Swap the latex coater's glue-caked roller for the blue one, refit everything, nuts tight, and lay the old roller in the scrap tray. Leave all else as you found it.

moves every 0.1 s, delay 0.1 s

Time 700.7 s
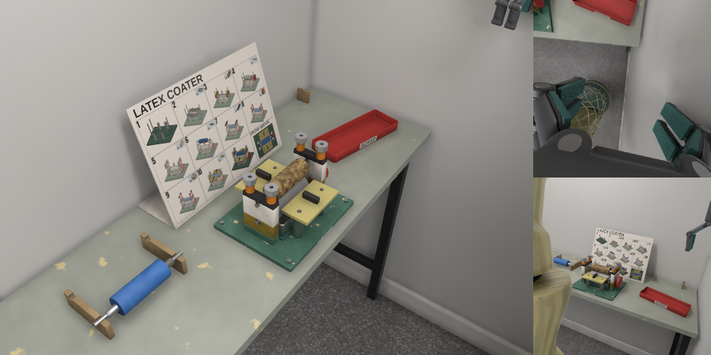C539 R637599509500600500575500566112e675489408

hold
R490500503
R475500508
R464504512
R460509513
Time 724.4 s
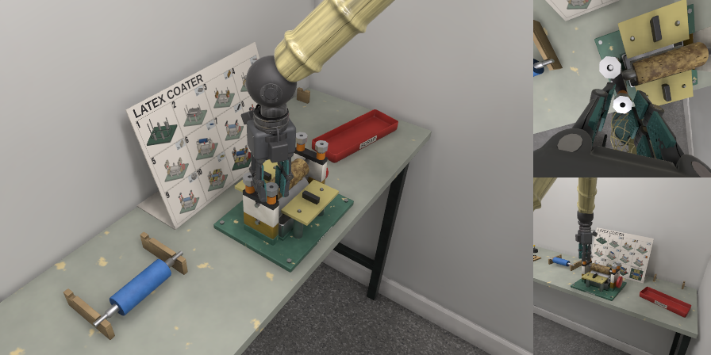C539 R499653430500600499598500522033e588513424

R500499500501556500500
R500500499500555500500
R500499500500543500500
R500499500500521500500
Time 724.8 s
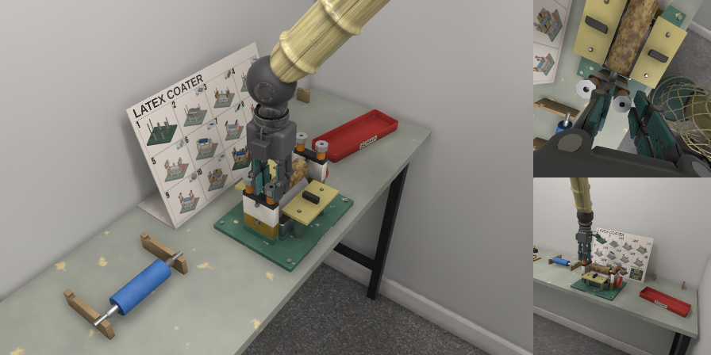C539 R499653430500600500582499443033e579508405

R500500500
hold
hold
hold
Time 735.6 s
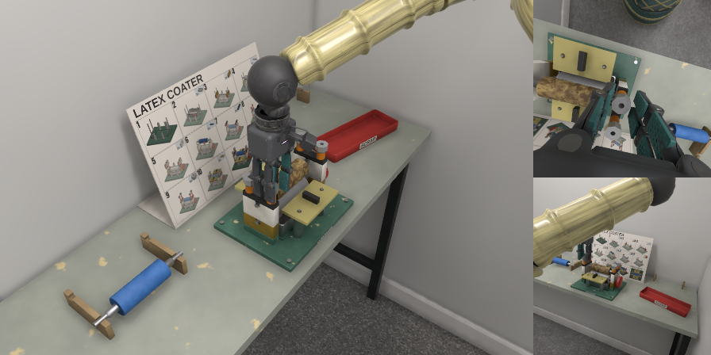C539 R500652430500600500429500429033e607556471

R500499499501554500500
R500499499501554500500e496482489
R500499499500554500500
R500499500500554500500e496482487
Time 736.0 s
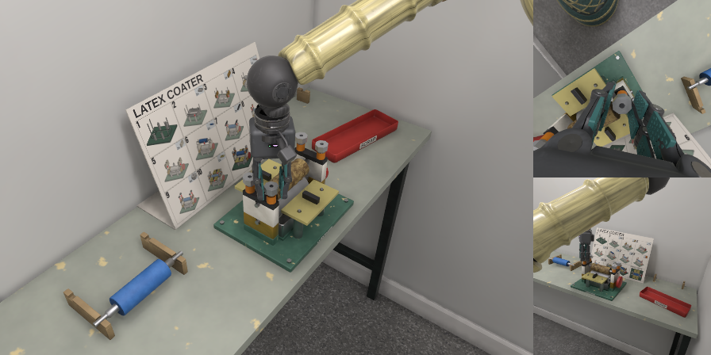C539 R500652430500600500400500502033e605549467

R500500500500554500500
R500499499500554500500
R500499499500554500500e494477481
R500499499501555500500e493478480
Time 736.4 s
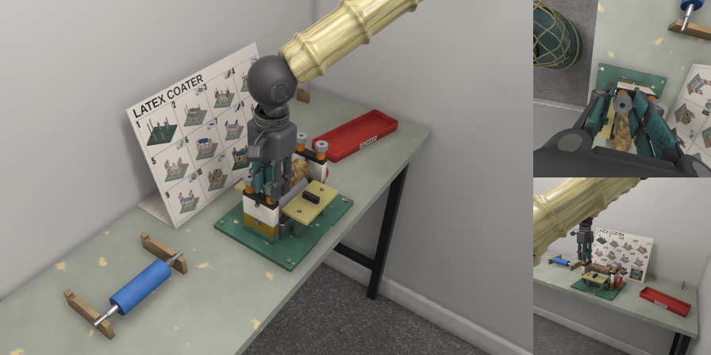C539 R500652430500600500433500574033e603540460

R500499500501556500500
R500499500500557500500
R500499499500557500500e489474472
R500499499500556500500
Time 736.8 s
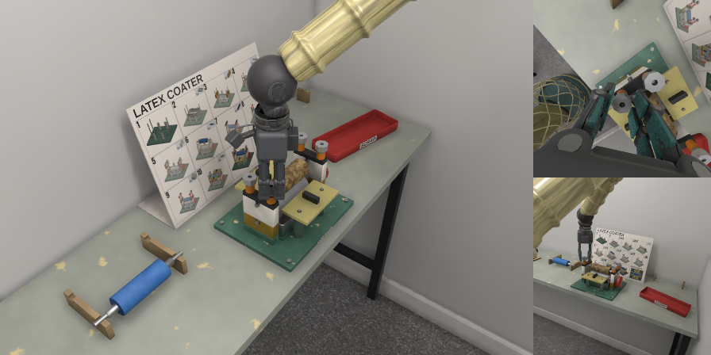C539 R500652430500600500511500599033e599529449

R500499500501556500500e486475466
R500500500501557500500
R500499499500557500500
R500499499500556500500e483479460
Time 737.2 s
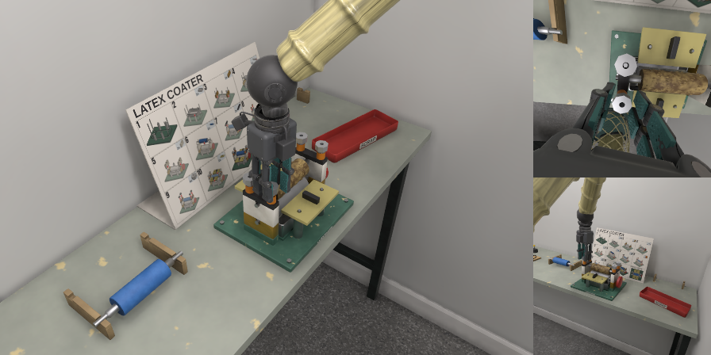C539 R500652430500600500576500566033e593519435

R500499500500545500500
R500499500500523500500
hold
hold
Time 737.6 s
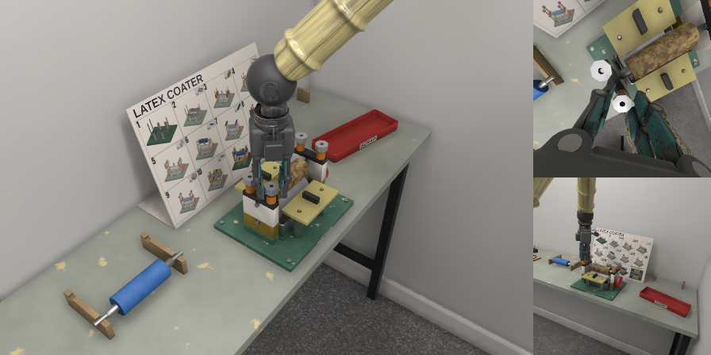C539 R500652430500600500600500509033e587512422

hold
R500500499501499500466
R500500499500494500500
R500500499500474500500e510509522
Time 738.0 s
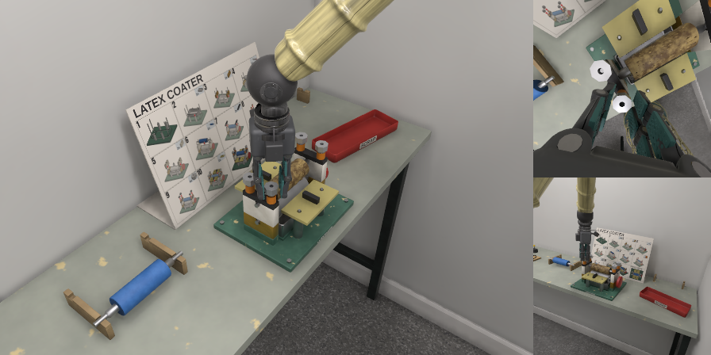C539 R500652430500600500600500510026e587512421

R500500499500454500500
R500500499500445500500e518522542
R500500499499442500500
R500500499499442499500
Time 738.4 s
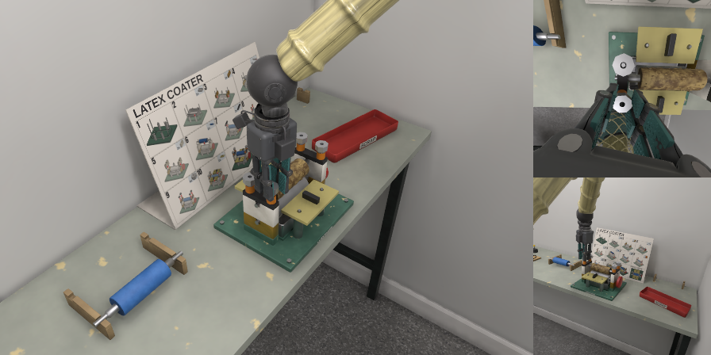C539 R500652430500600501579499561024e592518433

R500500499499442499500e515528537
R500501499499442500500
R500501499499443500500e513529533
R500501499499443500500
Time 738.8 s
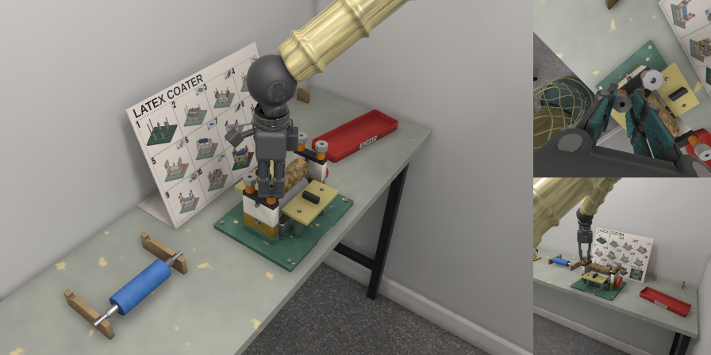C539 R500652430500600501495499600024e599529449

R500501499499443500500e510529528
R500501499499443500500
R500501499499444499500e507526522
R500501499499445499500
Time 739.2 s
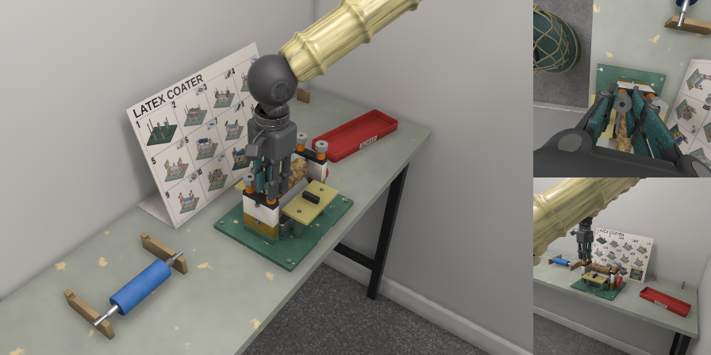C539 R500652430500600501423500563024e603539459

R501501499499445499500e506524517
R501501499499445500500
R501501499499445499500e504521514
R501501499500446499500
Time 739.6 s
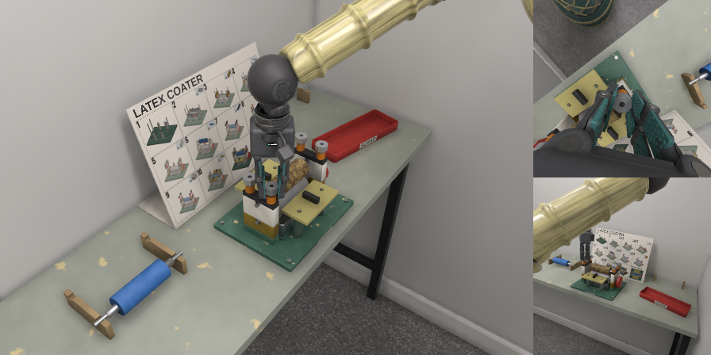C539 R500652430500600500401500487024e606549466

R501501499499446499500e503519512
R501501499499446499500
R501501499500446499500e502517509
R501501499500447499500
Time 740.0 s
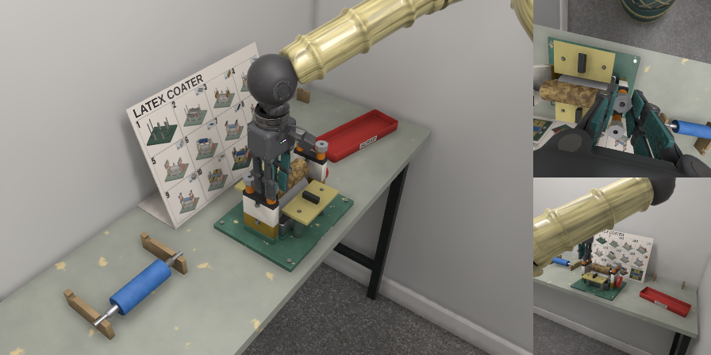C539 R500652430500600500440500420024e607556471

R501501499500448499500
R501501499500454499500e501513507
R501501499500473499500
hold
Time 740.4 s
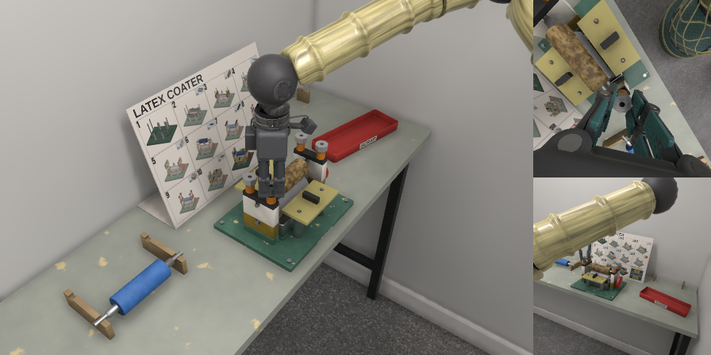C539 R500652430500600500500500400024e607562474

hold
R501501499500501500514
R501501499500506500509
R500501499500523499500
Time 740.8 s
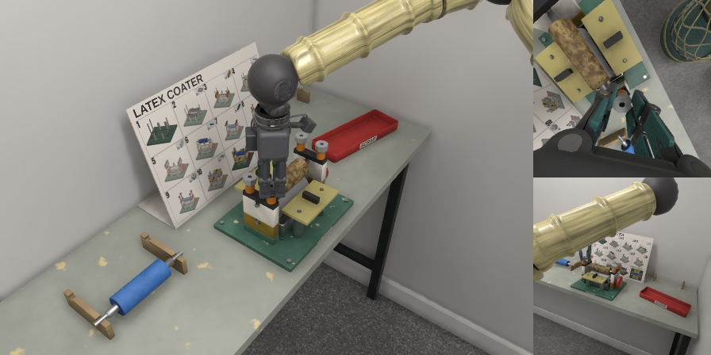C539 R500652430500600500507500400026e608563474

R499500499500541500500
R499499499500550500500e499488494
R500498499500551500500
R501500500500552500500e499487493
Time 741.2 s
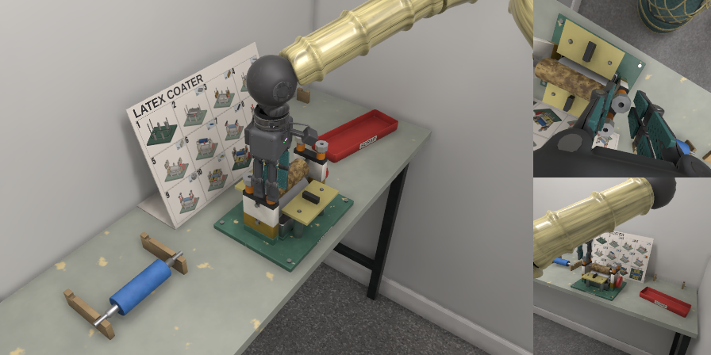C539 R500652430500600500448500415033e607559472

R500500500500553500500
R501499500500554500500e498484491
R500499499501554500500
R500500499501554500500e496482488
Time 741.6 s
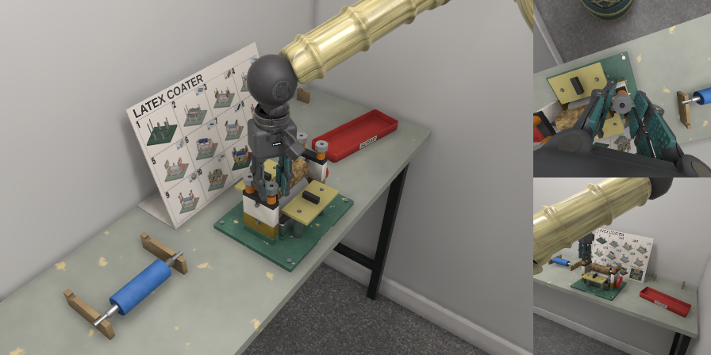C539 R500652430500600499402500478033e606552469

R500499499500554500500
R500499500500554500500e497482487
R500499500501554500500
R500500499501554500500e494478483
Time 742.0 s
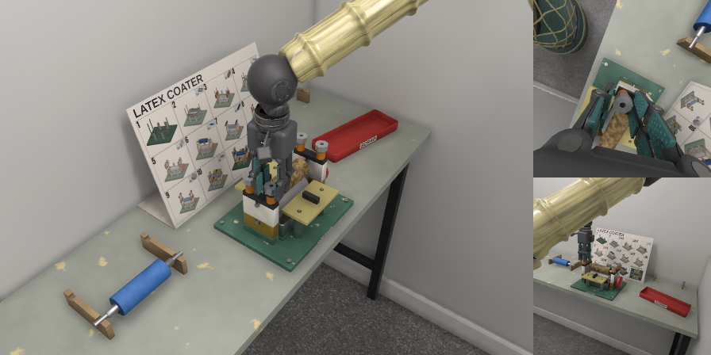C539 R500652430500600500412500547033e604544463

R500499499500555500500
R500499499500556500500
R500499500500556500500e491474475
R500499499501557500500e491476474
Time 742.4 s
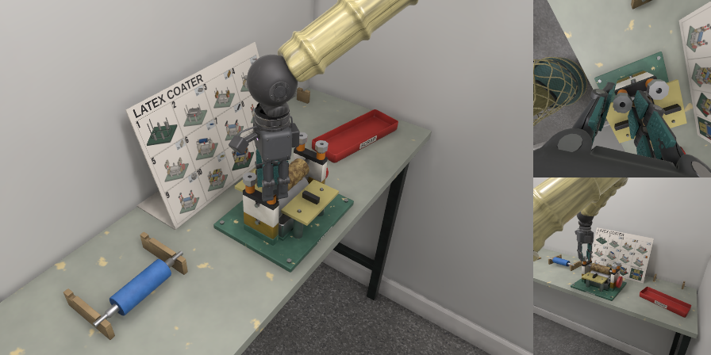C539 R500652430500600500485500599033e601534454

R500499499501557500500
R500499500500556500500
R499498500500556501500e486475465
R500499500501557500500
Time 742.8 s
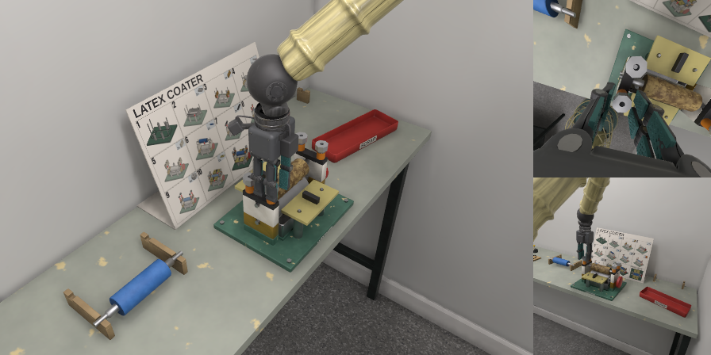C539 R500652430500600499565500576033e596523441

R500499499501557500500e483478460
R499499499500549500500
R500499500500528500500
hold
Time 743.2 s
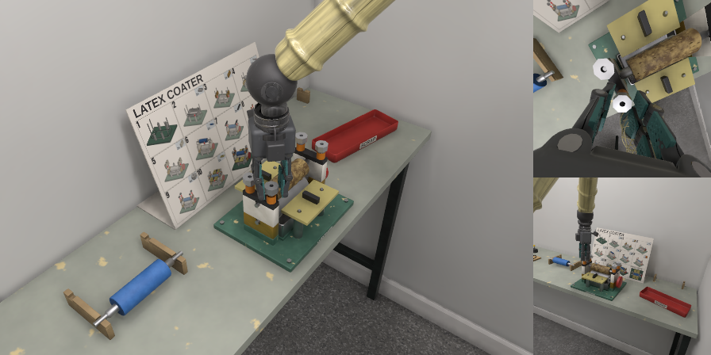C539 R500652430500600500599500511033e589514425

R500500499
hold
hold
R500500500500499500466
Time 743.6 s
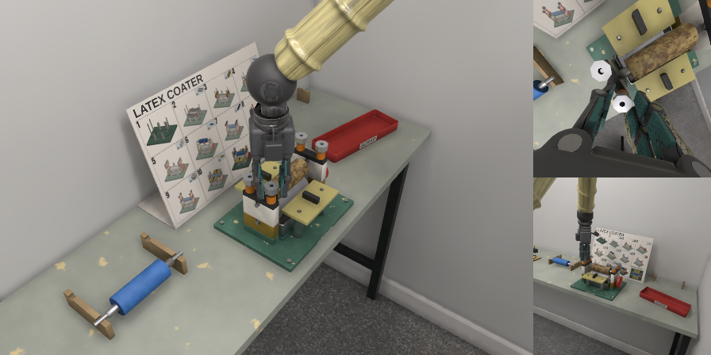C539 R500652430500600500600500508033e588513423

R500500500500494500500
R500500500500474500500
R501500500500454500500e516517536
R500500499499444500500
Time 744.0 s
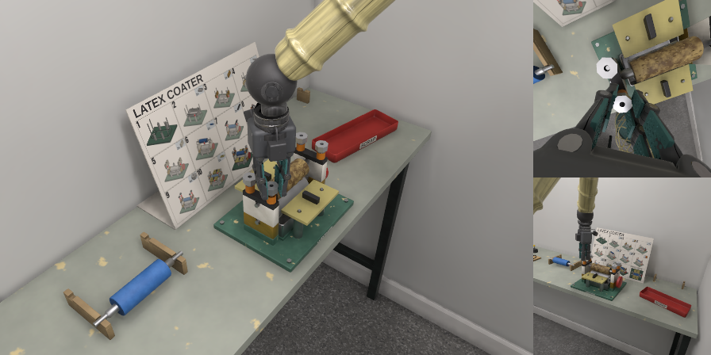C539 R500652430500600500594499534024e589514426

R500501499499443500500e517525541
R500501499500443500500
R500501499499443500500e515529537
R500501499499443499500
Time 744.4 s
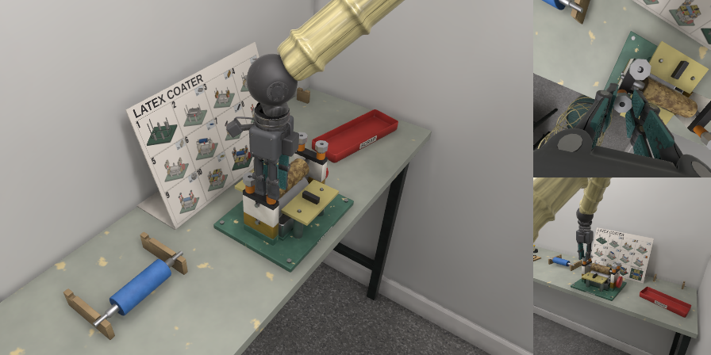C539 R500652430500600501537499593024e597524443

R501501499499442500500e512530532
R500501499499442500500
R501501499499443500500e509529527
R500501499499444500500
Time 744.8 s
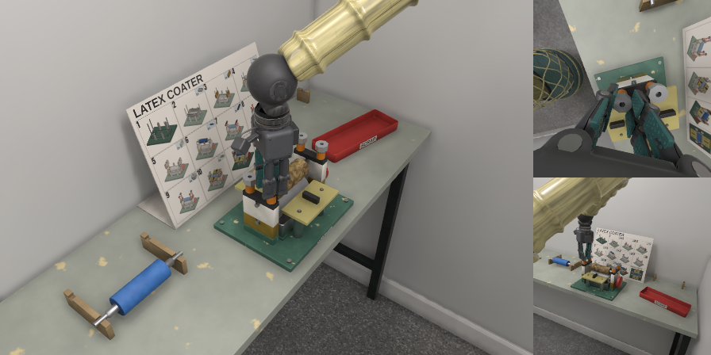C539 R500652430500600500454500589024e602535455

R500501499499445499500e506525520
R500501499500446499500
R501501499500446499500e505523517
R501501499499445499500
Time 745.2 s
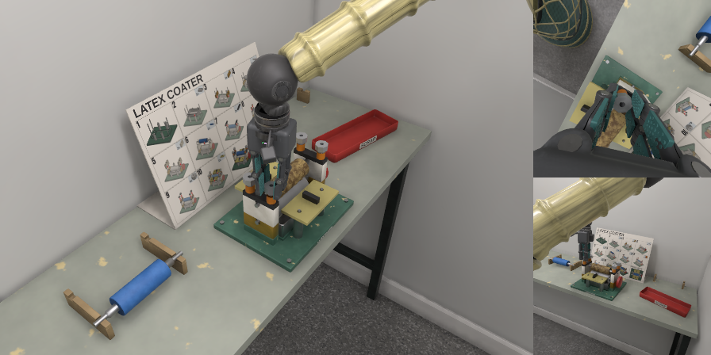C539 R500651430500600501404500528024e604545464

R501500499499445499500
R501500499499445499500e503519511
R501500499500446499500
R501499499500447499500e503517510
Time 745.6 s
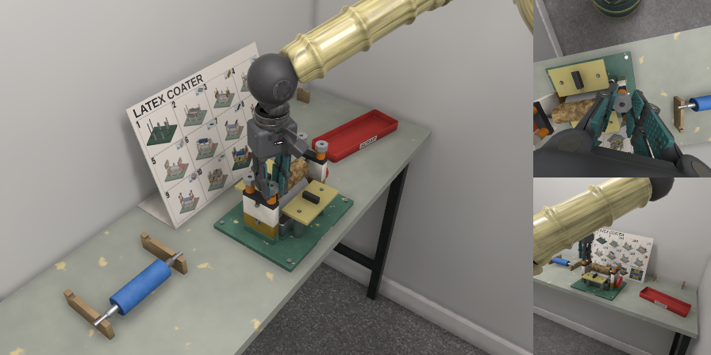C539 R500651430500600500414500449024e606553469

R501499499500447499500
R501498499500447499500
R501498499500448499500e501514507
R501499499500455499500
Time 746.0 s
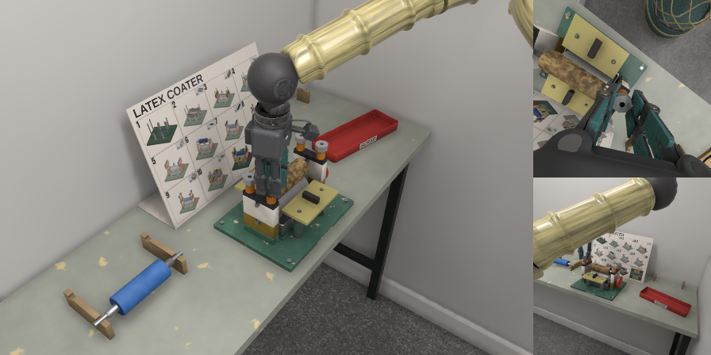C539 R500651430500600500476500403024e607559473

R500500499500474500500
R500500499
hold
hold
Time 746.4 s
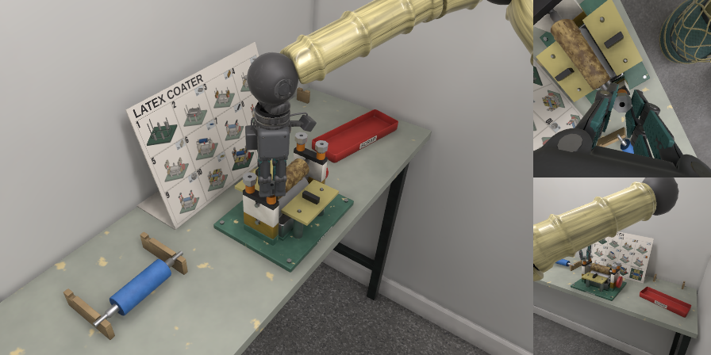C539 R500651430500600500508500400024e608563474

R500486499500506499500
R500475497500515500500
R498477491500530500500e500485493
R497487487500543500500e494484490
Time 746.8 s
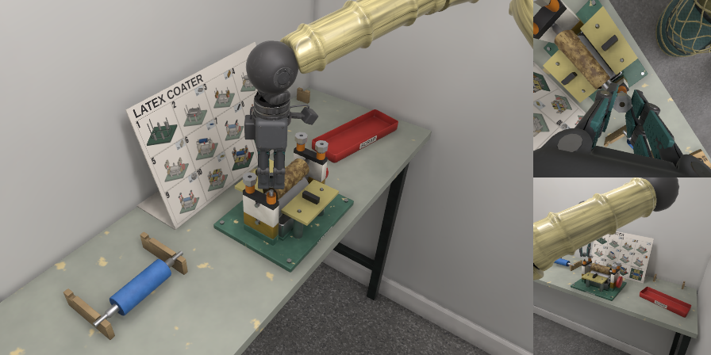C539 R500644430500600500492500400024e609560473

R495495482500548500500e489480486
R494498476500548500500e486478484
R494500472500548500500e483478482
R493500471500548501500e482477480
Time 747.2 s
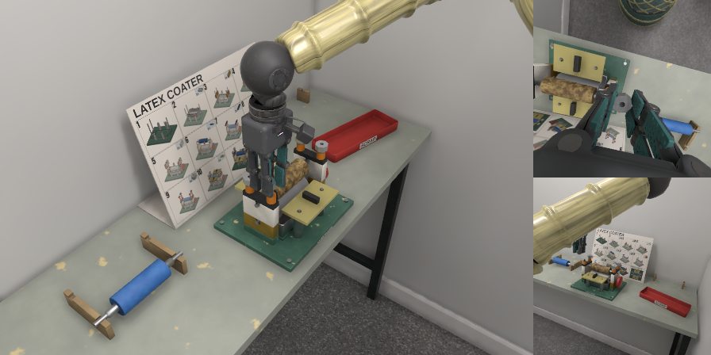C539 R498642421500600500429500430024e604552468

R493503472500548500500e482477478
R494510475500548500500e480479477
R495518478500549500500e479481477
R496524482500550501500e478483477
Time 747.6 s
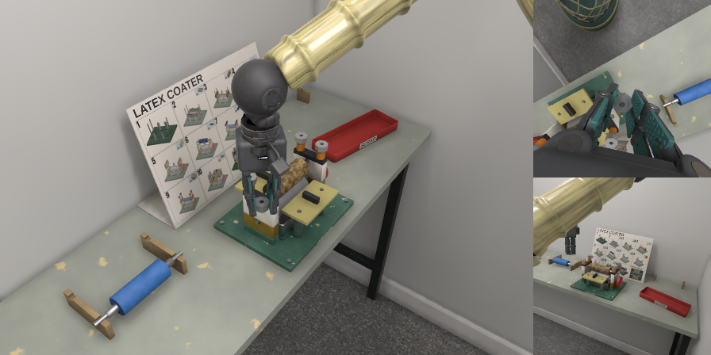C539 R495646410501600500400501495024e596542458

R496528485500551501500e477485476
R497530488500551501500e476486474
R498532491500552500500e475486472
R499532494500553500500e475487471
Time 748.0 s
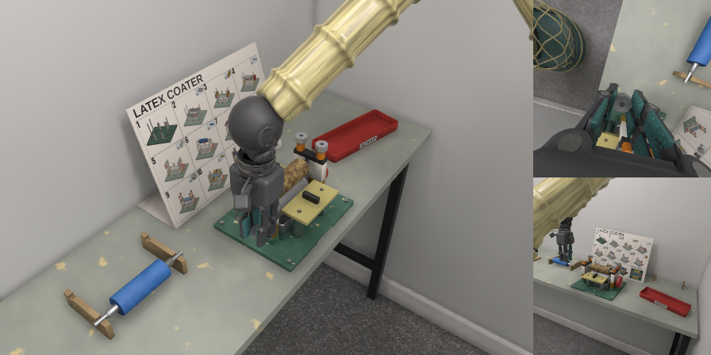C539 R493659404500600500424500565024e585535447

R500533496500553501500e474488469
R500534497500554501500e471489465
R500535497500555500500e467491460
R500535498501555500500e465495458
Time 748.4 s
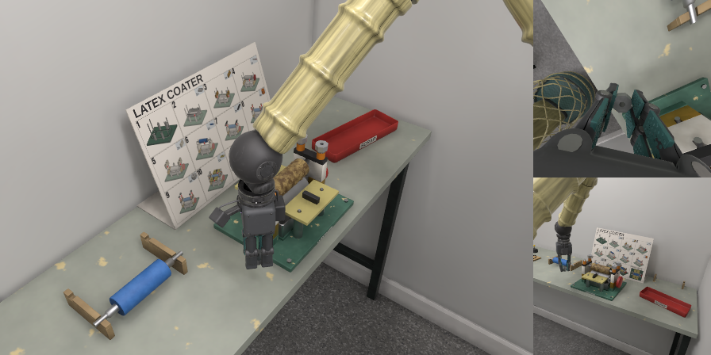C539 R493672402500600500485501599024e573530434

R500535499501550500500
R500531499500541501500
R500524500500523501500
R500516500
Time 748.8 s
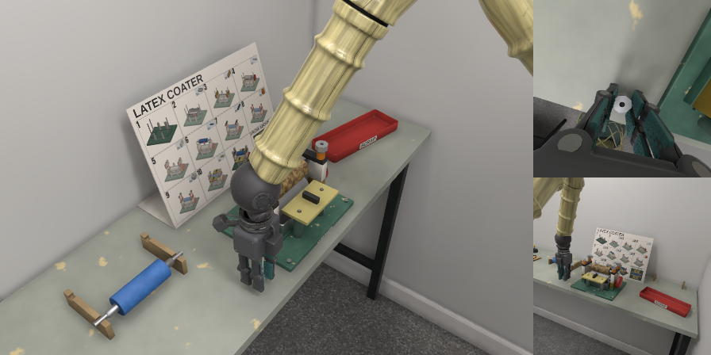C539 R493687401500600500555500583024e559530417

R500507499
hold
hold
R500503499500500500515
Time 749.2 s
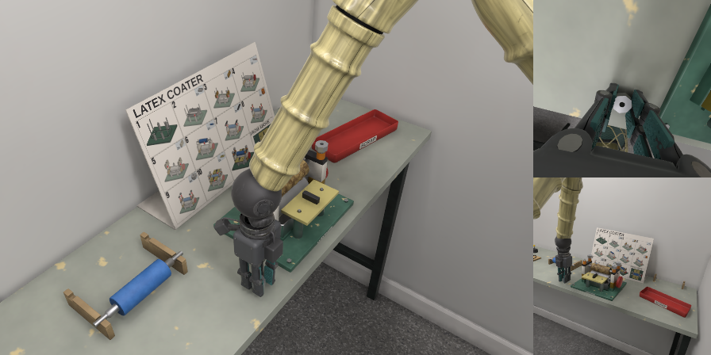C539 R493691402500600500561500580024e555531415

R500503499500500500513
hold
R499499500
R500494500
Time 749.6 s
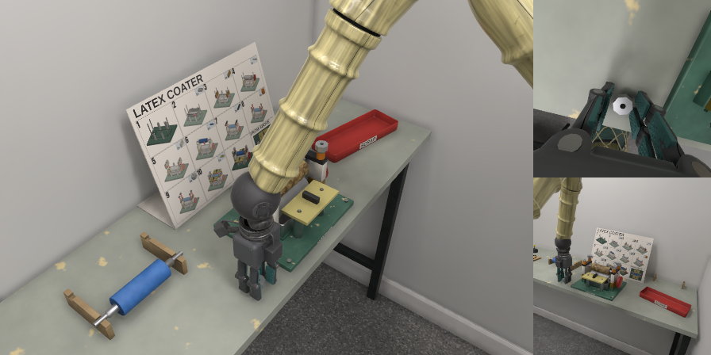C539 R493692401500600500561500579037e555531415

R501480500e514490505
R500465500500503500500e523481504
R500454500500517500500e526472493
R500449501500531500500e526467482
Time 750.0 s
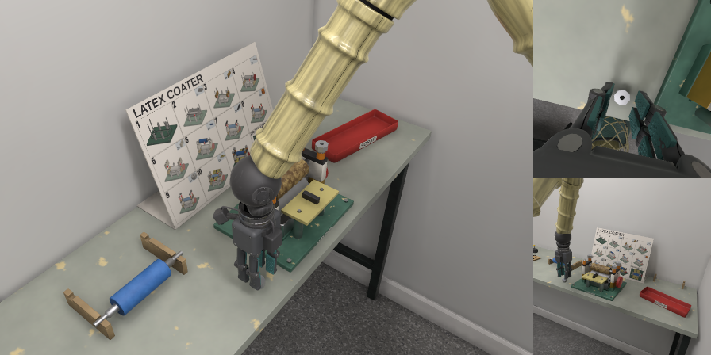C539 R493681402500600500565500576037e560527416

R500448502500539500500e526466474
R500449504500543500500e524468470
R499450508500545500500e523471468
R498450511500545500500e521474468
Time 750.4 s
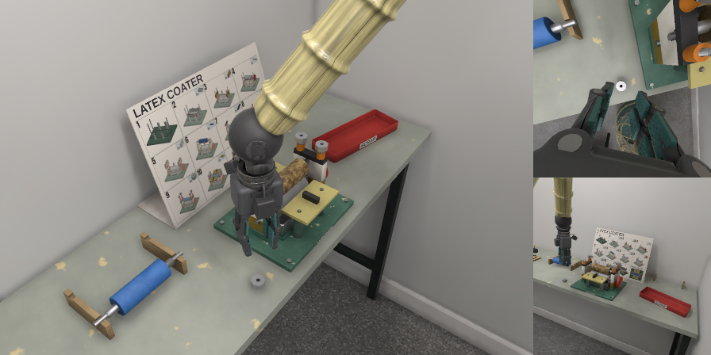C539 R493662403500600500594500535037e572513405

R498452517500544499500
R497457524500544499500
R496468534500544500500
R494479543500544500500e495499485
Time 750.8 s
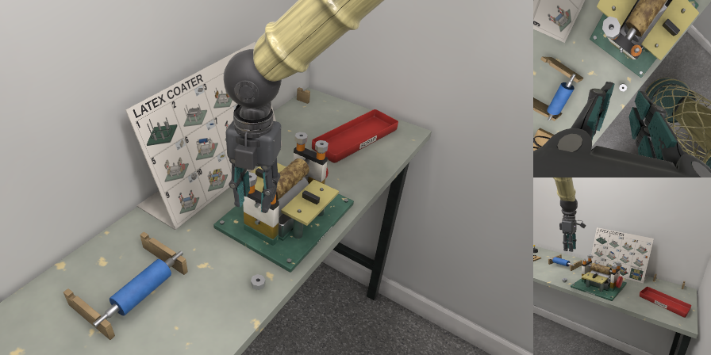C539 R492639412500600500592500461037e579503392

R494491548500544500500e486506492
R494501548501544500500e478510493
R494511541501544500500e472514491
R496519531501541500500e470517491
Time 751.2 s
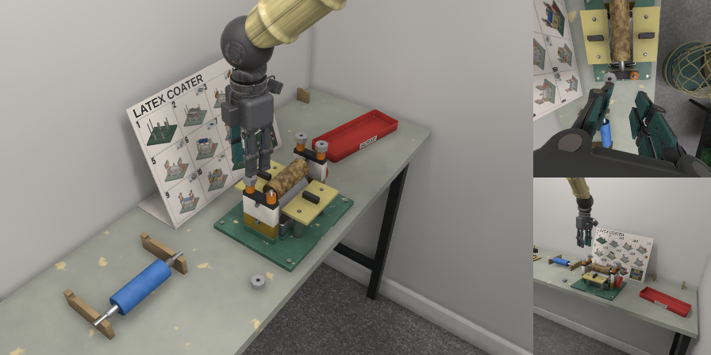C539 R490636430500600499555499416037e575504387

R499530518501528500500
R500536506501514500500
R501531500501505500500
R500521499
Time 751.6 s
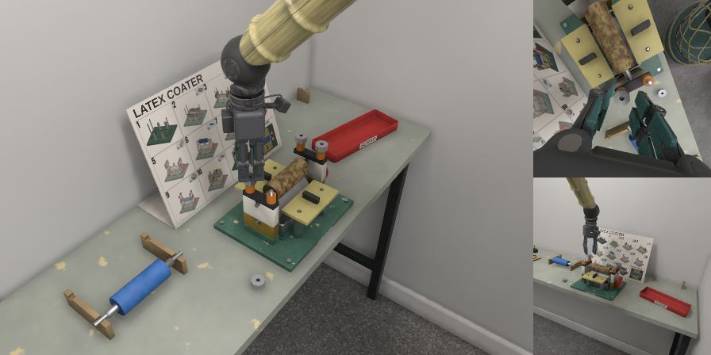C539 R489647439500600499514499401037e563511386

R500509499
hold
R500500499
hold
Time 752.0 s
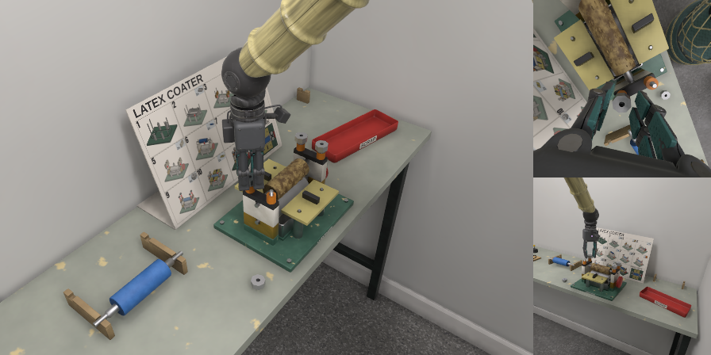C539 R489653439500600500513500401037e560514387

hold
hold
R500500501
hold
hold
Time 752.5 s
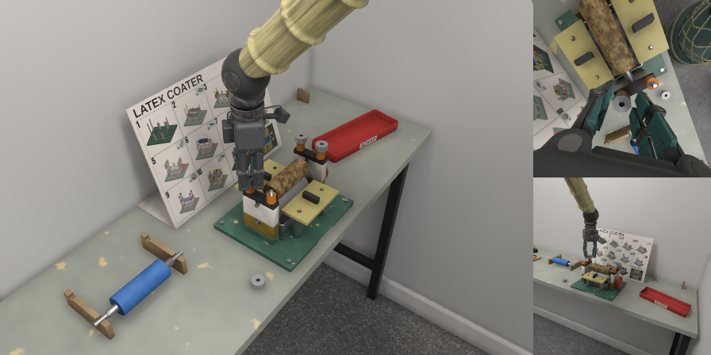C539 R488653439500600500513500401037e560514387

R500500500500500500462
hold
hold
hold
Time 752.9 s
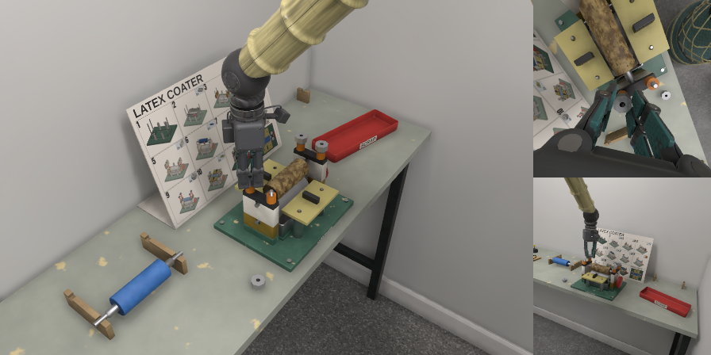C539 R488653439500600500513500401025e560514387

hold
hold
R501499500500477500500
R501500500500453500500e520496536
R501500500500444500500
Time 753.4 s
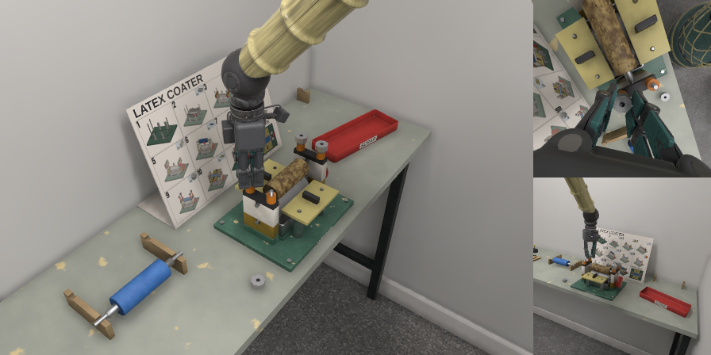C539 R488653439500600500517500401024e562513389

R500500500499444500500
R500500500499444500500e524504546
R501500500499444500500
R501500500499445499500e523510546
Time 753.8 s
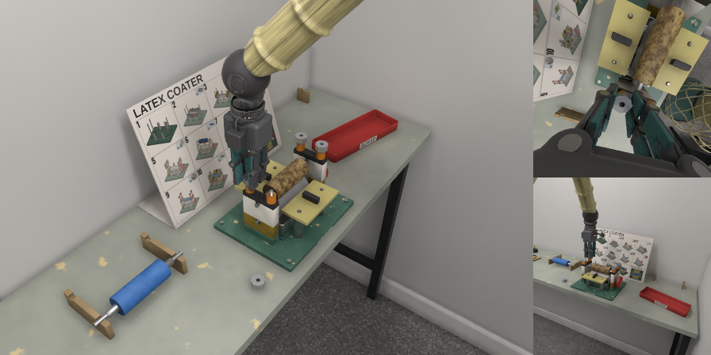C539 R488653439500600501589500455024e571513406

R501500500499445499500
R501500500499444499500
R501501500499444499500
R501501500499445499500e519521542
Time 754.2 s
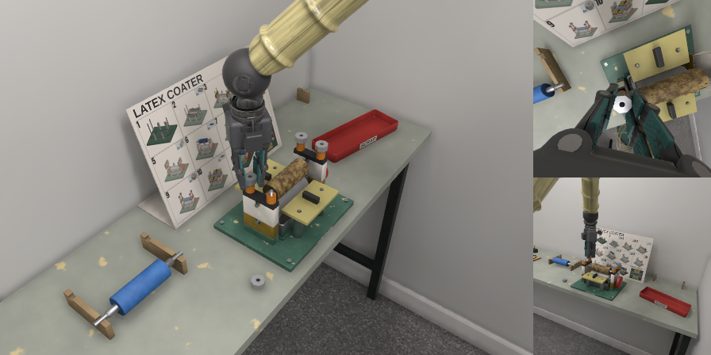C539 R488653439500600501593500536024e580518424

R501501500499445499500
R501501500499444499500
R501501500499444499500e514525536
R501501500500445499500
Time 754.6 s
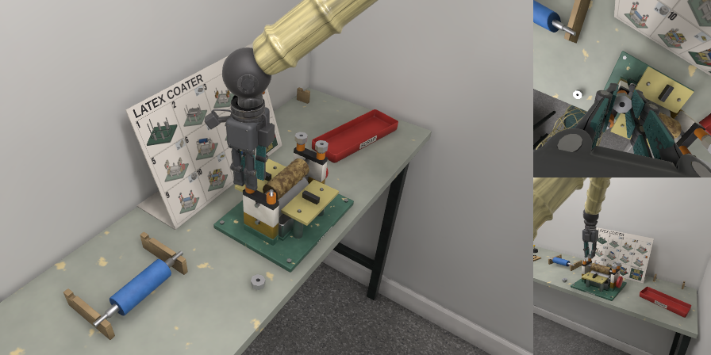C539 R488653439500600500535500594024e588526440

R501501500500445499500e512526531
R501501500500444499500
R501501500499444499500
R501501500499445499500e508525523
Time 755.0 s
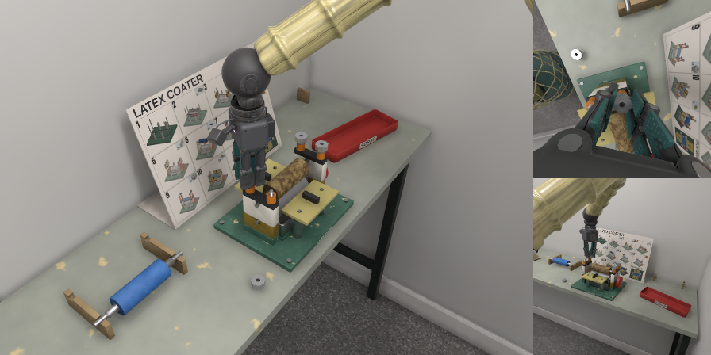C539 R489653439500600501454499589024e593537453

R501501500499445499500
R501502500499445499500
R501502500500446499500e505522516
R501502500500447499500
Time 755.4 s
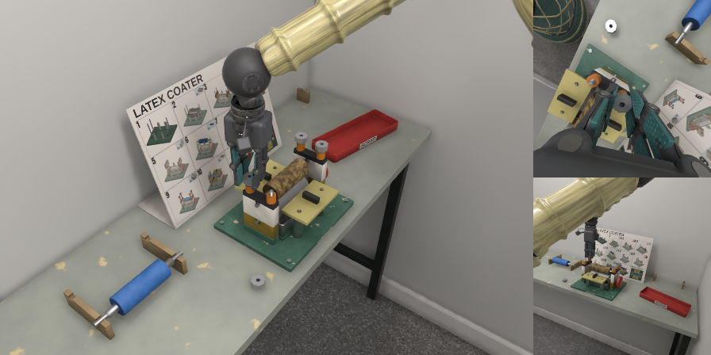C539 R489652439500600500404500526024e596546461

R501502500500447499500e504520513
R501502500500447499500
R501502500500448499500
R501502500500463499500e501513507
